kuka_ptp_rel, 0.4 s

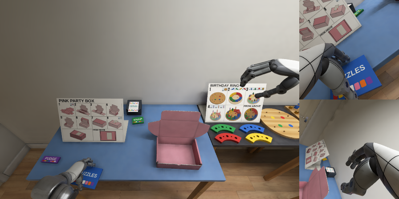R joints 94 116 -108 119 -9 37 93, 487 -353 1327, 27 39 -88, 50 72 47, 48, tips 13 19 134, 25 83 135, 7 83 135, -11 84 131. L joints -25 27 -13 122 16 -52 13, 380 334 826, 2 -7 -100, -99 12 -3, 104, tips 9 10 133, 24 -108 136, 6 -113 135, -12 -113 131. Torso joints 881. Base. Head 0 41. Camera 137 -1 1588, 75 0 -66, 0 -100 0

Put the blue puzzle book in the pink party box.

R: PTP_REL {A1 -0.01, A2 -0.22, A3 -0.02, A4 -0.14, A5 0.04, A6 -0.05, A7 0.01}
R: GRIP(48.1)
L: PTP_REL {A1 -6.05, A2 -2.72, A3 1.56, A4 1.66, A5 -3.75, A6 12.23, A7 -3.04}
L: GRIP(103.3)
